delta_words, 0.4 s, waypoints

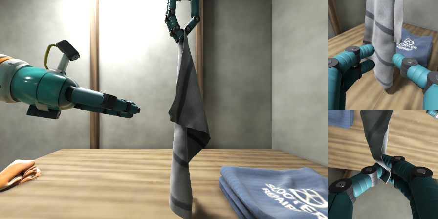R 46 -204 299, -4 97 24, -98 1 -21, 0, tips 0 -5 146, 12 1 147, -12 4 147. L -73 -1 225, 84 24 49, 50 -1 -87, 23, tips 0 21 145, 12 -20 147, -12 -19 147. Base. Head 0 0. Camera 1114, 0 0 100, 100 0 0

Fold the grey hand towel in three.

R right 0t500514493i500489494m500488495 L right 20 up 17 near 23 tipnear 3 ccw 3 tipleft 4 open 1t500500500i500501500m500500500 B500500500 E499500
